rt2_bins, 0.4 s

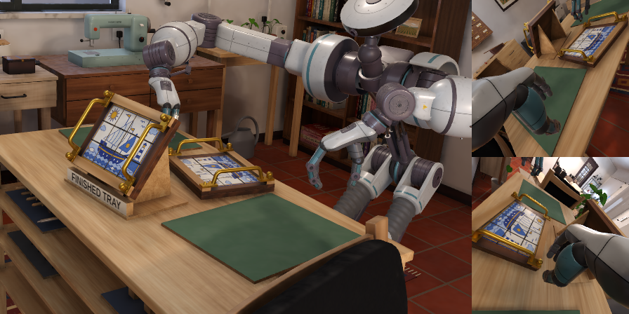R 736 -330 101, 9 0 -100, 48 87 5, 34, tips 21 31 153, 29 85 155, 6 85 155. L 678 257 121, 0 0 -100, -71 70 0, 66, tips 21 -15 153, 30 -101 155, 5 -101 154. Base. Camera 1997 1104 693, -70 -63 -32, -69 72 8

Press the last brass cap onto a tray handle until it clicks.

0 149 80 128 132 135 114 183 128 128 128 128 128 128 128 128 128 128 128 128 128 128 128 114 128 128 128 128 128 128 128 128 128 128 128 128
